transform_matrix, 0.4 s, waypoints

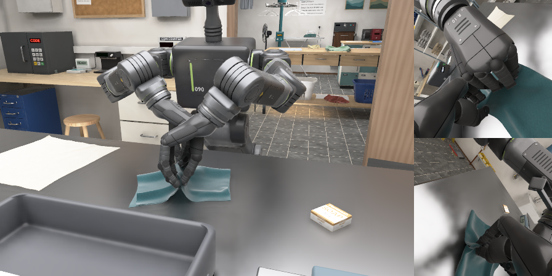R 622 92 51, 21 2 -98, -12 99 0, 0, tips 15 37 126, 21 51 126, 4 50 127, -13 47 122, -28 49 109. L 713 121 49, 21 1 -98, -11 99 -2, 0, tips 16 -43 123, 21 -58 125, 4 -54 124, -12 -51 122, -27 -53 109. Camera 1257 343 340, -90 -28 -33, -29 96 -1
right matrix: -0.972 -0.115 0.207 0.622 -0.114 0.993 0.019 0.092 -0.207 -0.005 -0.978 0.051; gripper: 0.000; thumb: 0.015 0.037 0.126; index: 0.021 0.051 0.126; middle: 0.004 0.050 0.127; ring: -0.013 0.047 0.122; little: -0.028 0.049 0.109
left matrix: -0.971 -0.114 0.210 0.713 -0.115 0.993 0.009 0.121 -0.209 -0.016 -0.978 0.049; gripper: 0.000; thumb: 0.016 -0.043 0.123; index: 0.021 -0.058 0.125; middle: 0.004 -0.054 0.124; ring: -0.012 -0.051 0.122; little: -0.027 -0.053 0.109

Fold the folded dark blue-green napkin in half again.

right matrix: -0.974 -0.094 0.206 0.616 -0.093 0.996 0.014 0.087 -0.206 -0.005 -0.979 0.089; thumb: 0.017 0.063 0.116; index: 0.020 0.039 0.121; middle: 0.004 0.042 0.123
left matrix: -0.973 -0.096 0.209 0.708 -0.098 0.995 0.004 0.114 -0.208 -0.017 -0.978 0.087; thumb: 0.016 -0.047 0.121; index: 0.020 -0.054 0.123; middle: 0.004 -0.053 0.124
